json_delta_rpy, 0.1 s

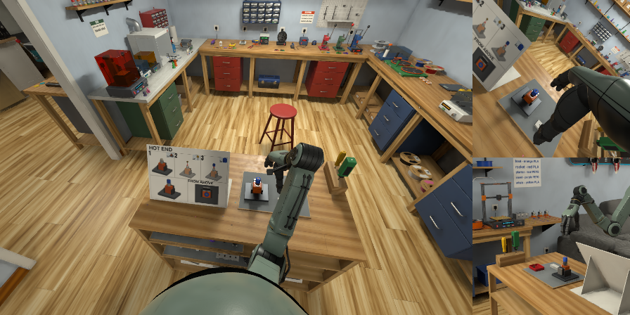R 554 -250 273, 0 0 -100, 100 0 0, 115, tips 19 -13 147, 31 125 149, 9 125 150, -13 48 79. Base. Camera 110 -14 865, 69 -12 -71, -17 -98 0

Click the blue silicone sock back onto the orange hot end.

{"done": true}
